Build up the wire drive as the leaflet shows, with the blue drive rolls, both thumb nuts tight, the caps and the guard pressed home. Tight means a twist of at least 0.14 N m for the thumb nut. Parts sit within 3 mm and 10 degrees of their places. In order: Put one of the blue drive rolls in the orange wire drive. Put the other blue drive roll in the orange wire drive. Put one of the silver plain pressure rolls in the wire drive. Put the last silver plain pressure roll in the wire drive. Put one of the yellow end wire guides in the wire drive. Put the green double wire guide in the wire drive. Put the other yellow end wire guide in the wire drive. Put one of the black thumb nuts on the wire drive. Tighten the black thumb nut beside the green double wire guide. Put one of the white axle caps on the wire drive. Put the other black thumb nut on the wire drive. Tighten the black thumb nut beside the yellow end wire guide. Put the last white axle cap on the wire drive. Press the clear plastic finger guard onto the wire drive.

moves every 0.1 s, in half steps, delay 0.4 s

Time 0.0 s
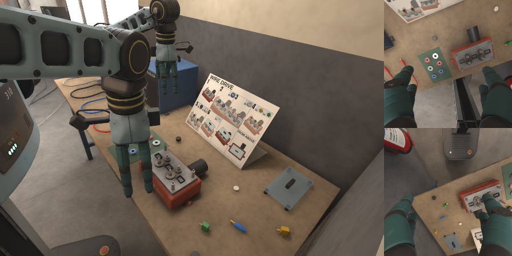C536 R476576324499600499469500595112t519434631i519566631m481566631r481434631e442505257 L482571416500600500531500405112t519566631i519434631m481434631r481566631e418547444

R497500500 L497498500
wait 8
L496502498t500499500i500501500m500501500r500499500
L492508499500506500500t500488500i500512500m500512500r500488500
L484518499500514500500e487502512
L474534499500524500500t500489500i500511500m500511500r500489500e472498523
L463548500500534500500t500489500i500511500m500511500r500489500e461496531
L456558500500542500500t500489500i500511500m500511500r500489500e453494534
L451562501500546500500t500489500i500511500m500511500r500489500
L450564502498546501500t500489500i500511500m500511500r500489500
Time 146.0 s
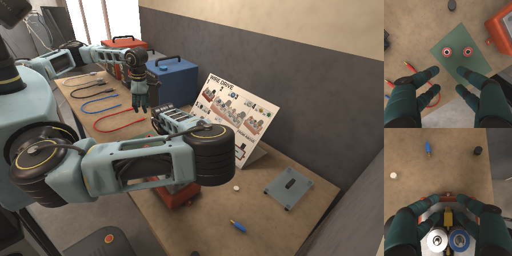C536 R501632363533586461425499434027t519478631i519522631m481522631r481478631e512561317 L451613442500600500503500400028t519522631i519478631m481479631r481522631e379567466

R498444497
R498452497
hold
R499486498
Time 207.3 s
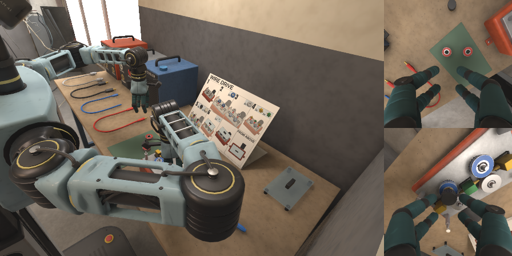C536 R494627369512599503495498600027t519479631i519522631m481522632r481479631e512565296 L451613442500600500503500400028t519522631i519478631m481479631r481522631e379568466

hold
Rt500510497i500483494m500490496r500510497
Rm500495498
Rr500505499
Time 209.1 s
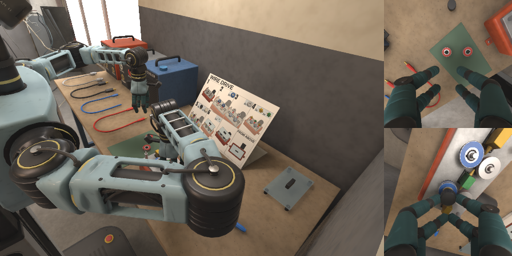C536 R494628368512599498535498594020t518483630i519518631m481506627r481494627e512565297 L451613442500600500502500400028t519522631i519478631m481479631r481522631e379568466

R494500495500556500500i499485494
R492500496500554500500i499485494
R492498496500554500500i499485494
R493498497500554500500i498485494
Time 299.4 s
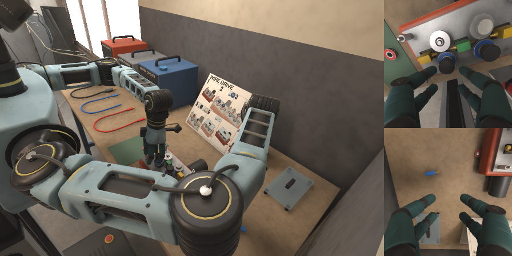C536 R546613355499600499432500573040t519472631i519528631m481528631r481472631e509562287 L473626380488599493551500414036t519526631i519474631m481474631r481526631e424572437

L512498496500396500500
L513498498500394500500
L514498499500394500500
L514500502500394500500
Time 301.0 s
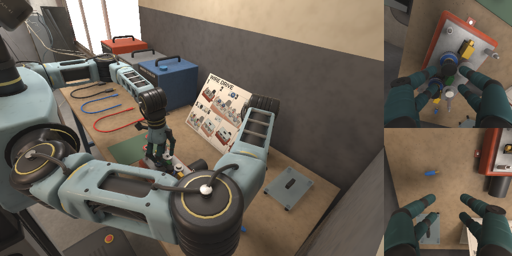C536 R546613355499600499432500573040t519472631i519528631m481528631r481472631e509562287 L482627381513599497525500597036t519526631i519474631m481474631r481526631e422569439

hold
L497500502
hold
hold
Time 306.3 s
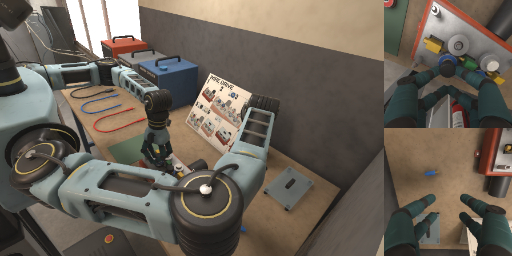C536 R546613355499600499432500573040t519472631i519528631m481528631r481472631e509562287 L475628378494599487590500457018t519517630i519482631m481495627r481505627e423573438

L492498506500556500500
L493498507500556500500
L491498509500558500500
L493498507500556500500
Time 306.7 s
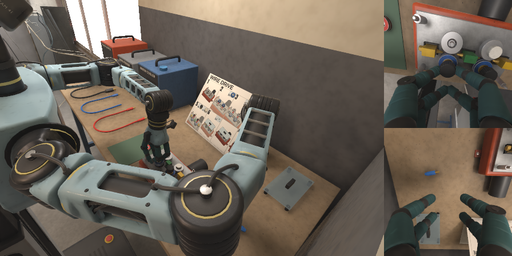C536 R546613355499600499432500573040t519472631i519528631m481528631r481472631e509562287 L474628379491599489575500433018t519517630i519482631m481495627r481505627e424573438

L494498509499556498500i500535480m500521486r500479486
L494498509499556498500
L494498509499558498500
L496498508502558499500
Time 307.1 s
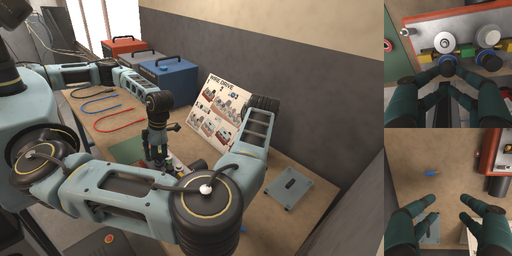C536 R546613355499600499432500573040t519472631i519528631m481528631r481472631e509562287 L473628381487599493547500412018t519517630i519482631m481495627r481505627e424573437

L496498508502556499500
L496498508500556500500
L497498507500556500500
L497498507500556500500
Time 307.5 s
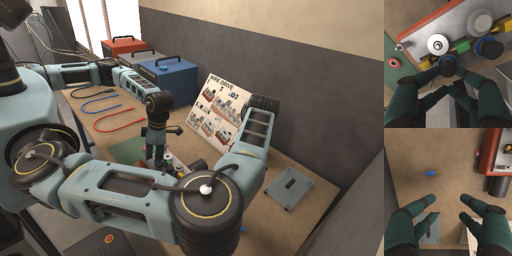C536 R546613355499600499432500573040t519472631i519528631m481528631r481472631e509562287 L473628382486599497516500401018t519517630i519482631m481495627r481505627e425572436

L497498507500558500500
L499498506500558500500
L500498507500558500500
L500498507499556498500
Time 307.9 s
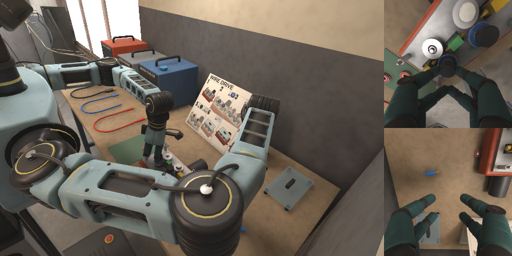C536 R546613355499600499432500573040t519472631i519528631m481528631r481472631e509562287 L473628384486599501489500401018t519517630i519482631m481495627r481505627e425572436

L500498507499556498500
L502496506500556500500
L502496506500558500500
L502498506500558500500
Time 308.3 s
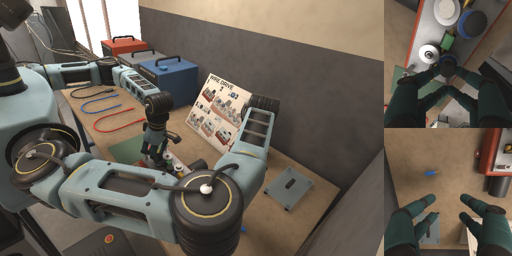C536 R546613355499600499432500573040t519472631i519528631m481528631r481472631e509562287 L473628385487599506455500411018t519517630i519482631m481495627r481505627e425571435

L502498506500558500500
L502498503500556500500
L502498503500556500500
L504498502500556500500
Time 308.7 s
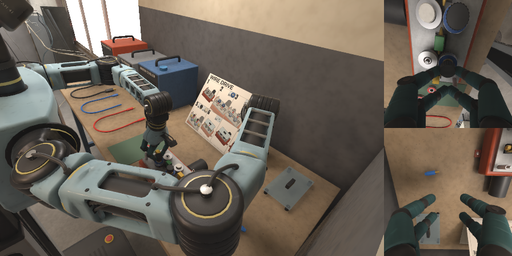C536 R546613355499600499432500573040t519472631i519528631m481528631r481472631e509562287 L474628387490599510429500430018t519517630i519482631m481495627r481505627e425570435

L504498502498558501500
L504498502498558501500
L504498499499558498500
L504498499499556498500
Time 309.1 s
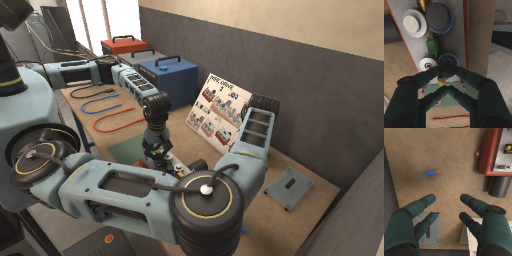C536 R546613355499600499432500573040t519472631i519528631m481528631r481472631e509562287 L475628388493599513411500455018t519516630i519482631m481495627r481505627e425569435

L503498498500556500500
L505498496500556500500
L505498496500558500500
L505498496498558501500
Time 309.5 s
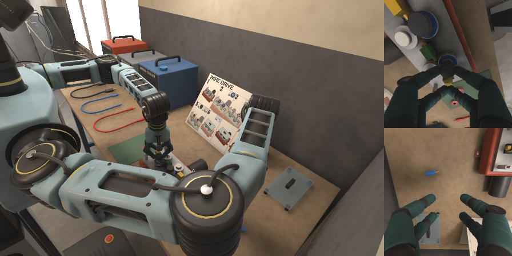C536 R546613355499600499432500573040t519472631i519528631m481528631r481472631e509562287 L477628388498599514401500486018t519517630i519482631m481495627r481505627e425569436

L504498495498558501500t500478490i499535479r500478486
L504496495500556500500
L504496495500556500500
L502496496500548500500
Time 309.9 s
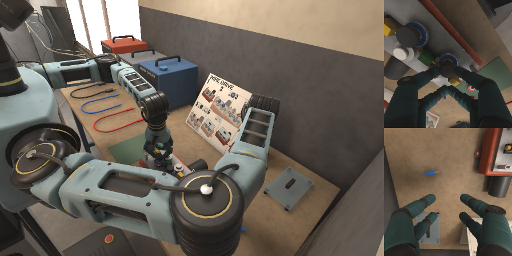C536 R546613355499600499432500573040t519472631i519528631m481528631r481472631e509562287 L479628388502599514402500517018t519517630i519482631m481495627r481505627e425568436

L499496496500538500500
L498496497500524500500
hold
hold
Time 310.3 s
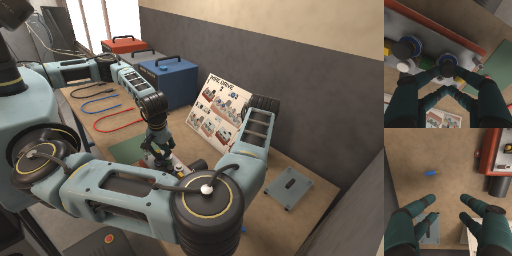C536 R546613355499600499432500573040t519472631i519528631m481528631r481472631e509562287 L480628388506599513410499544018t518517630i519482631m481495627r481505627e424568436

hold
hold
Lt500483493i499528486m500517490r500483490
Lt500494498i500510496m500506497r500494497
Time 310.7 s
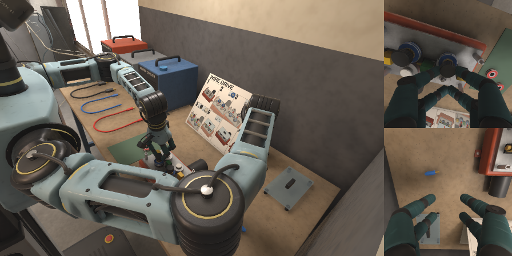C536 R546613355499600499432500573040t519472631i519528631m481528631r481472631e509562287 L481628387508599513417499555018t518517630i519482631m481495627r481505627e424568437

L496494498t500501500i500499500m500499500r500501500
L494492499497496500500t500503500i500497500m500497500r500503500
L493490500497484500500t500505500i500496500m500495500r500505500
L492492503498466501500t500509500i500492500m500486502r500514502
L488496504500440500500t500507500m500485503r500515503
L486498505500418500500t500503500i500497500m500487503r500513503
L484500505500404500500m500492502r500509502
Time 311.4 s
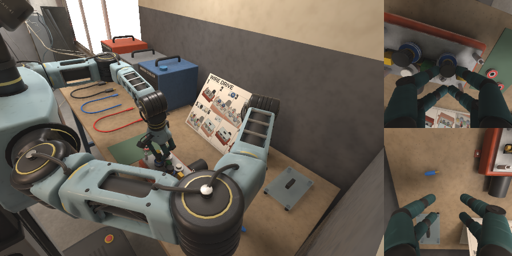C536 R546613355499600499432500573040t519472631i519528631m481528631r481472631e509562287 L480627387508599512416500555024t518520631i519479631m481492627r481508627e424567437

L481500501500398500500m500495501
L480500500500396500500
L479498498500396500500
L479498495500394500500
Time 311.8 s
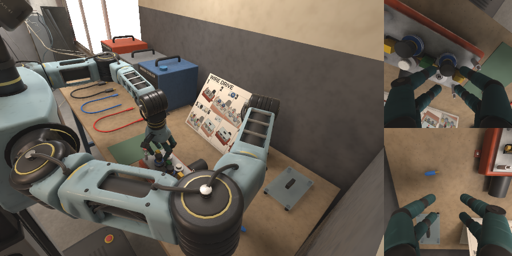C536 R546613355499600499432500573040t519472631i519528631m481528631r481472631e509562287 L479627388503599514403500524037t518527631i519473631m481478630r481522630e425567436

L480498492500394500500
L485498489500394500500
L486498488500396500500
L488498487500396500500
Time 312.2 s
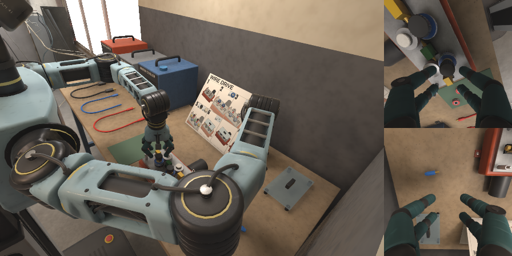C536 R546613355499600499432500573040t519472631i519528631m481528631r481472631e509562287 L476627388496599513403500474036t518526631i519473631m481475631r481525631e425568436

L489500485500396500500
L491500484500396500500
L494500485500394500500
L497500482500394500500
